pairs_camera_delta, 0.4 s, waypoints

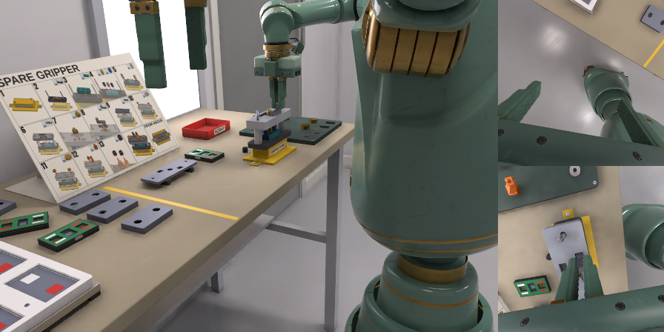R 76 -162 1198, 4 94 35, 86 14 -48, 9. L -80 -113 526, 4 93 35, 26 -35 90, 110. Base. Camera 400, -4 -93 -35

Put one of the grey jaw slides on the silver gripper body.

R: position x=+1 y=+7 z=+3 grip=-9 | L: position x=+0 y=+0 z=+0 | base forward=+0 left=+0 turn_left=+0.0
